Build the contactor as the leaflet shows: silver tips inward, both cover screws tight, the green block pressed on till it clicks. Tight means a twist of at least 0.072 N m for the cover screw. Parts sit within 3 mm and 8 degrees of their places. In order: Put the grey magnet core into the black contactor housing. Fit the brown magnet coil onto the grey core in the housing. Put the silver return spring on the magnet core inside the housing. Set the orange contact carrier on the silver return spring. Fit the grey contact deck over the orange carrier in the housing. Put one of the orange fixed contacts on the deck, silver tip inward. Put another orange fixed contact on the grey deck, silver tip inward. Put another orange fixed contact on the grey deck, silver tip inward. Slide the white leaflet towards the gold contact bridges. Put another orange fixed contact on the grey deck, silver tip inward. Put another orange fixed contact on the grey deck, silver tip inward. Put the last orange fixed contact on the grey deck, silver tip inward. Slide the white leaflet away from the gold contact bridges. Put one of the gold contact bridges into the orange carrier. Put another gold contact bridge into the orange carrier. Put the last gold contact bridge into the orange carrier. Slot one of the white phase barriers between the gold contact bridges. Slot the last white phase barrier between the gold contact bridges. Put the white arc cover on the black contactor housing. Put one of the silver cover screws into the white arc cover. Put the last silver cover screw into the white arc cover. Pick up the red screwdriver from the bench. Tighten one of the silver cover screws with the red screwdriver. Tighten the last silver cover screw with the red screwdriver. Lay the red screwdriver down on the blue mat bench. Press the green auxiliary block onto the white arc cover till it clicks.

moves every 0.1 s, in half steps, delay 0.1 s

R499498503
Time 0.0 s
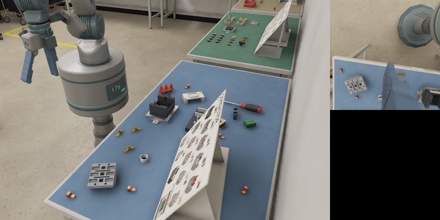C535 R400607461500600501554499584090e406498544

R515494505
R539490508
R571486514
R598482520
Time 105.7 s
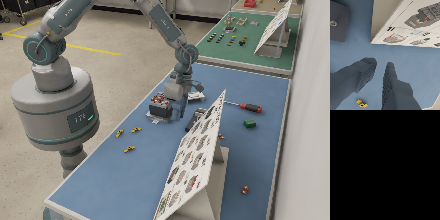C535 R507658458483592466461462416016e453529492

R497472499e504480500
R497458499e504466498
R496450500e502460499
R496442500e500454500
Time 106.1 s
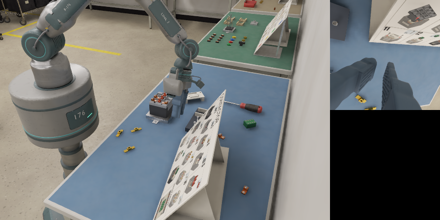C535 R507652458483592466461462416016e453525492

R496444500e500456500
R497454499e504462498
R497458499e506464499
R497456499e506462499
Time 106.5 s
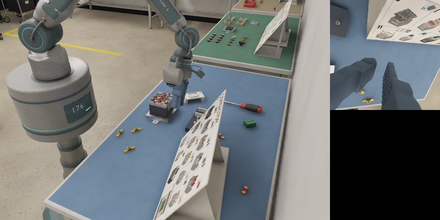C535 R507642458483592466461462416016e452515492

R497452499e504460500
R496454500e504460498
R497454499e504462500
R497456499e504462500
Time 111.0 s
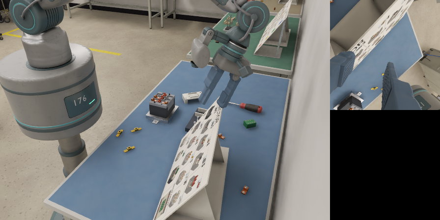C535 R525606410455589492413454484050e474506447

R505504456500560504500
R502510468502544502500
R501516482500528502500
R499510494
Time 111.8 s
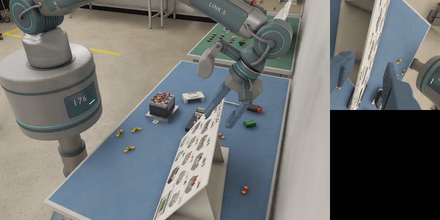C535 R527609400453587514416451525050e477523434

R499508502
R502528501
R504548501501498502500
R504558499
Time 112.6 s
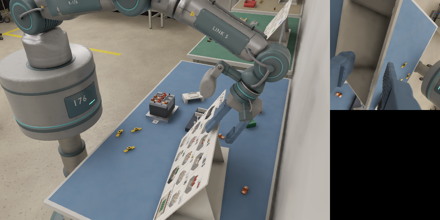C535 R529623400452587514417450524050e480534433

R496516501
R496506501
hold
hold
R496498501500500500460
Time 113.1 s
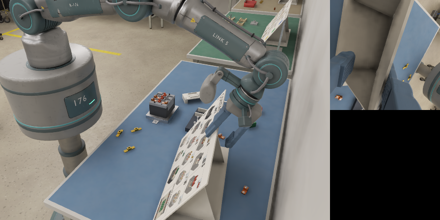C535 R529627399452587514417450524050e481537432

R496498501500500500460
R496498501500500500460
R496496501499500498471
hold
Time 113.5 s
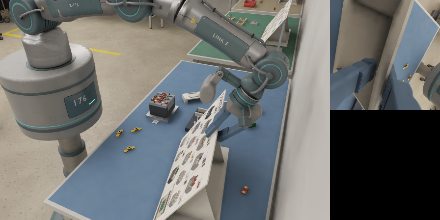C535 R529627399452586514417450524007e481537432

hold
hold
hold
hold
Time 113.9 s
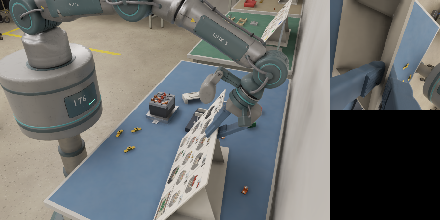C535 R529627399452587514417450524003e481537432

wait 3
R497498503
hold
hold
R497490503
R497484503
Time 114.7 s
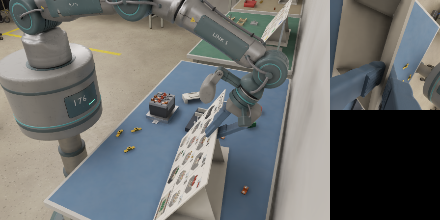C535 R529627400452587514417450524002e481537432

R496478501
R494480502
R496484501501500502500
hold
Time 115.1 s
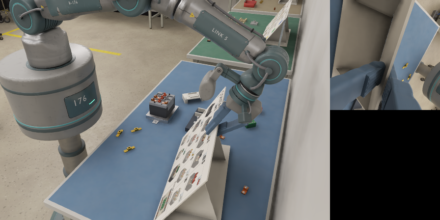C535 R529624400453587513416451524002e480534433

hold
hold
hold
hold
R485496504
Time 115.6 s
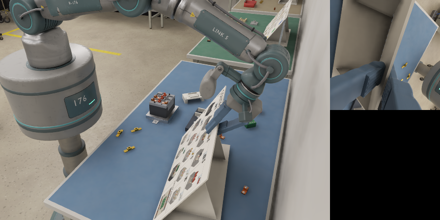C535 R529623400452587514417450524002e481534433

R473496508
R458494512
R446492515
R437494518
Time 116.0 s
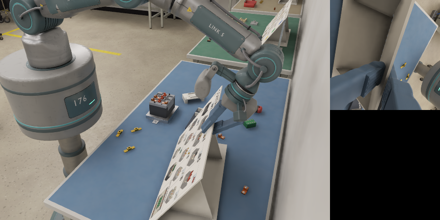C535 R525624401452587513416451524002e479527433

R433494519
R433494519
R432494517
R432494517
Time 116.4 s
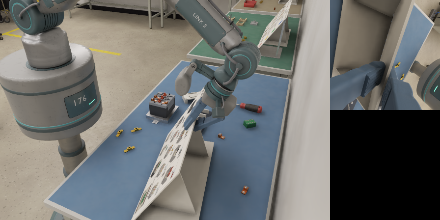C535 R512623405453587513416451524002e473513434

R433496519
R443496518
R454500515
R471506508
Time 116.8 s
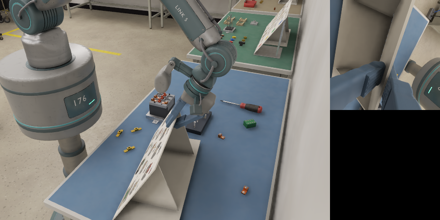C535 R499623408453587513416451524002e468504435

R483512505
R492512502
R496508501
hold
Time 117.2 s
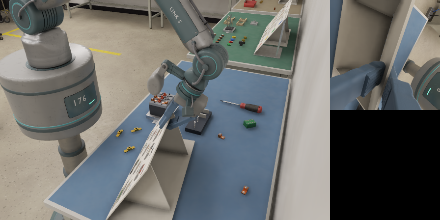C535 R495626409452587514417450524002e467503435

hold
hold
R495498504500500500540
R495496504500500500540
R494496502500500500540
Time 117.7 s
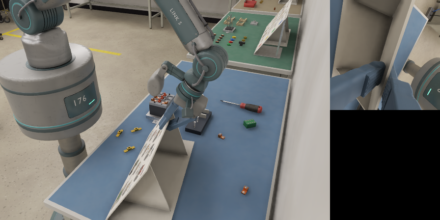C535 R495627410452587514417450524007e467503435

R496496501500500500533
hold
hold
R498472501
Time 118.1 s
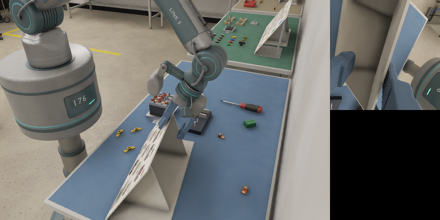C535 R495626410452587514417450524050e467503435

R498442501
R500408500
R501396502500504500500
R515418500499524498500
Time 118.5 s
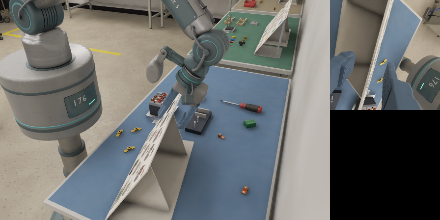C535 R495614409452587514417450524050e464497437

R529458500499546498469
R539494497502562499500
R545512497502570499500
R546518498501572497500
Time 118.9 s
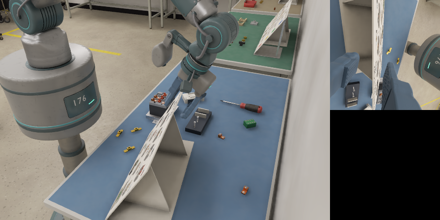C535 R502606409460587528428451550034e461495435

R546518499500572497500
R547518498499572499500
R548520496497572498500
R551520495498570496500
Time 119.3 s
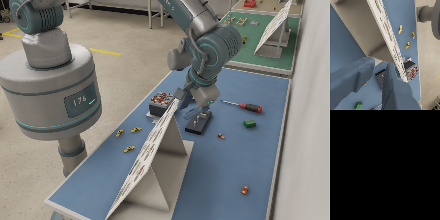C535 R512610408478588543461452579019e461501429

R550522495499570497500
R550522493499572498500
R550520494498572498500
R550518493498572498500
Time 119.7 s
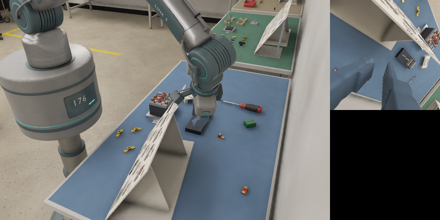C535 R522615407501588547504453588019e460503425

R550518493496572498500
R549520491496572499500
R550518490497572497500
R549520490496570497500
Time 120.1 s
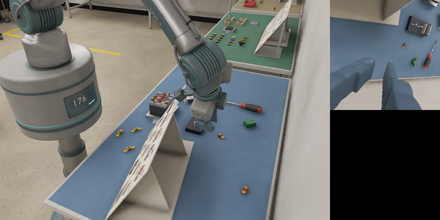C535 R532619405522589539546455577019e460501426

R548520489497570499500
R547520490497572500500
R548518489497572500500
R546518490497572501500
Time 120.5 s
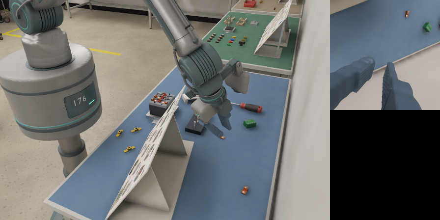C535 R543624402537590523578456546019e461501428

R544518489498572499500
R542520490498570499500
R539522490498570500500
R535520491498564500500
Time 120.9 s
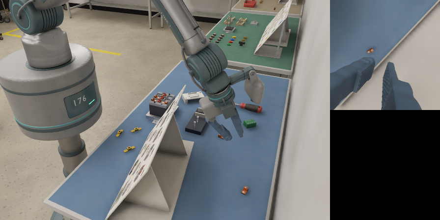C535 R551628400542591505590458509019e465502433

R530520493498558500500
R523518493500554500500
R519520493500552500500
R518520496500552500500
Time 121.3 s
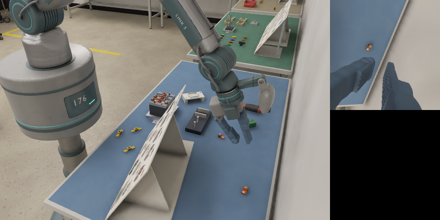C535 R557632398539591487586459471019e471506438

R520540496500544500500
R528568494500532500500
R526600493500518500500
R516616496
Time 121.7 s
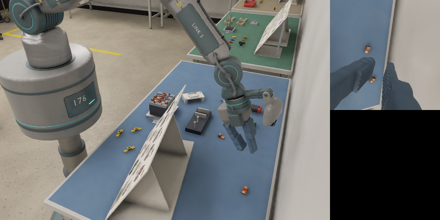C535 R563644396532592476573460445019e478516440

R503622500
R497620502499500498500
R494602502
R496574501
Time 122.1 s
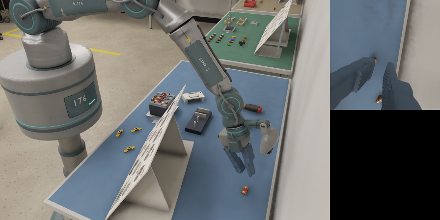C535 R564669396531592475573460444019e484537439

R497542500
hold
hold
R496496501
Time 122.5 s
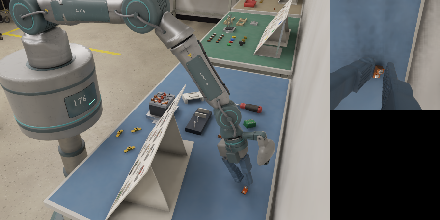C535 R564677396532591475572460444019e485546438

hold
R497498500
R498502494500504500500
R497506490
R497514490500504500500
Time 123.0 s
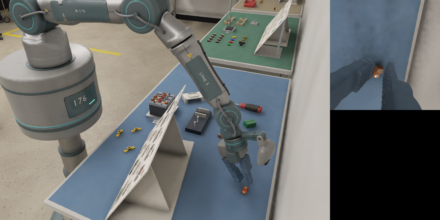C535 R564677395532591475572460444019e485547438

R499516493
R500516497
R502510499
R498512501
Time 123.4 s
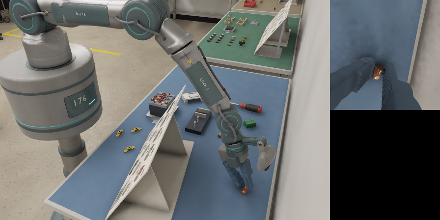C535 R565680394531591474571460442019e485551437

R497514503
hold
hold
hold
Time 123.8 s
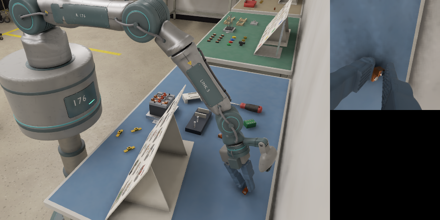C535 R566681393532591474571459443019e485553437

R497500503
hold
R497492503
R495480504
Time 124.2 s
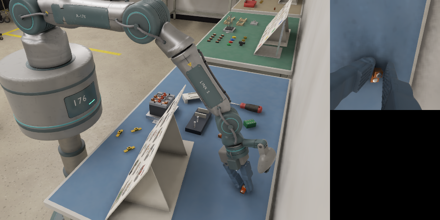C535 R565682393531592474571460442019e485553437

R494470505
R491468505
R491476505
hold
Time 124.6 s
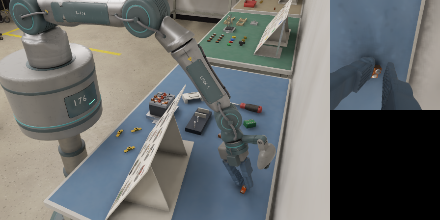C535 R565678394531591474571459442019e485548437

hold
hold
R496498501500496500500
R494500502499494498500
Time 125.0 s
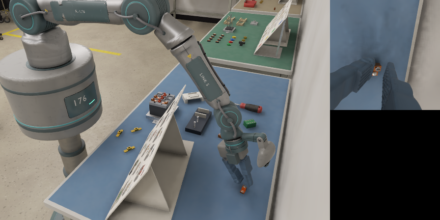C535 R564677394531591474571460442019e485547438

R492502503499492498500
R494504505500492500500
R497508502
R500516500
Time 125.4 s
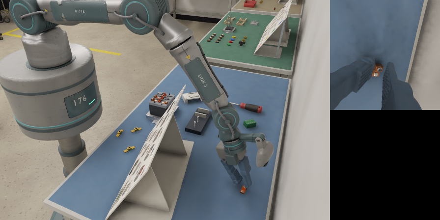C535 R564678395533591475573459446019e485547437

R500516497
R499512498
R497512500
R496514501
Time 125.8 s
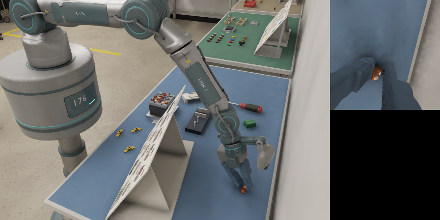C535 R564680394533591476574459447019e485550437

R492514503
hold
hold
R497498502
hold
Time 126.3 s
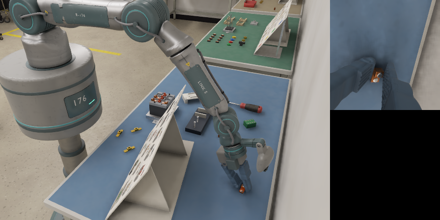C535 R564682394532592476574460447019e485552437

R495498504
hold
hold
R496498501500500500491
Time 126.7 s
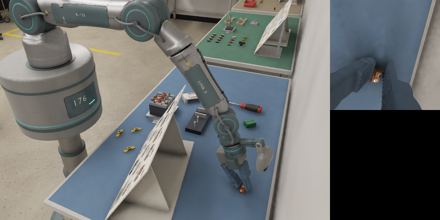C535 R564682394533591476574460447018e485552437

hold
hold
hold
R498496501
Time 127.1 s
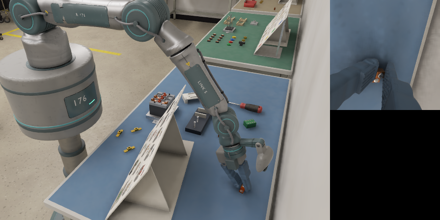C535 R564682395533592476574460447013e485552437

R498496501499500498496
hold
hold
hold
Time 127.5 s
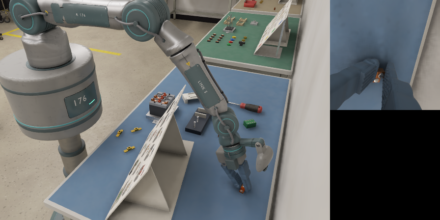C535 R564682395533591476574459447012e485551437

R496470501
R496440501
R498400501
R497380502
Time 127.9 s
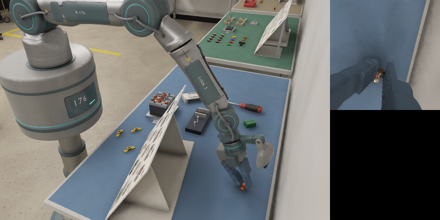C535 R564679394533591476574459447012e485546437

R498364501
R496362501501500502500
R495362506
R489368513501498502500
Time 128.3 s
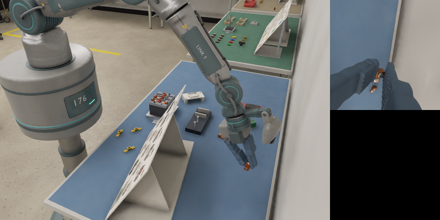C535 R564655395534591476574458447012e481525439

R483390527501482502500
R478418538500464500500
R477446541500448500500
R480464538500442500500
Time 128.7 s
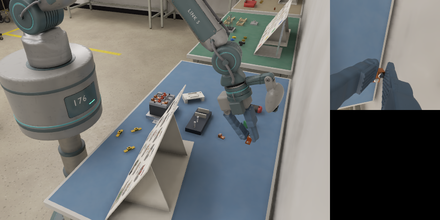C535 R562631398535591479578459453012e473507442

R478474540501436502500
R475478546500432500500
R470478555500430500500
R468480560500428500500
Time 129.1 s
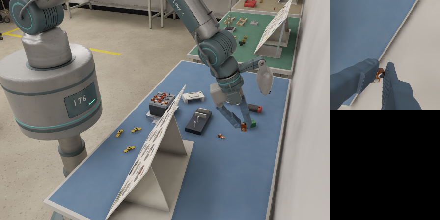C535 R558625407541591494590459488012e468500441

R465482560502426500500
R465484561502424500500
R464482560502424501500
R462484562502426501500
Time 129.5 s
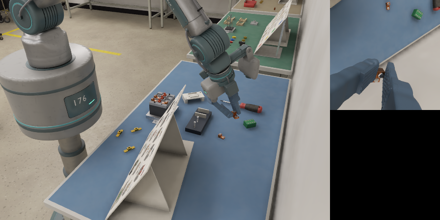C535 R551620420538591517582458539012e465496441

R462484564502426501500
R461484563502426501500
R461482561501424501500
R460482558503424500500
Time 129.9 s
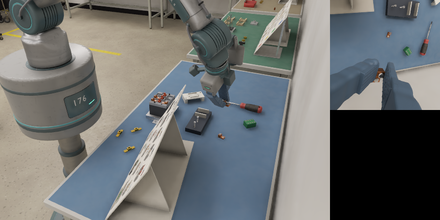C535 R544617432525591533553458574012e464494443

R461482558503424501500
R460482558501426502500
R460482559500426502500
R462482558500426502500
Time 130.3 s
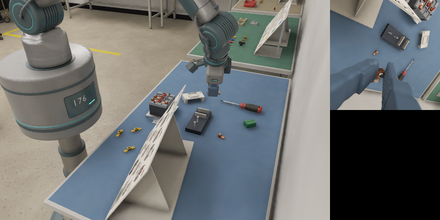C535 R537615442508591542514458589012e466494446

R460482557502426502500
R461482554502426502500
R459482553501426502500
R461482553500426500500
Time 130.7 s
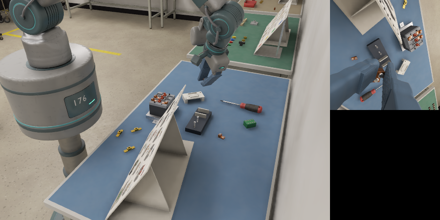C535 R529611455483590539463457582012e468494454

R460482553500428500500
R461482551500428503500
R462482550500428503500
R462482550500426503500
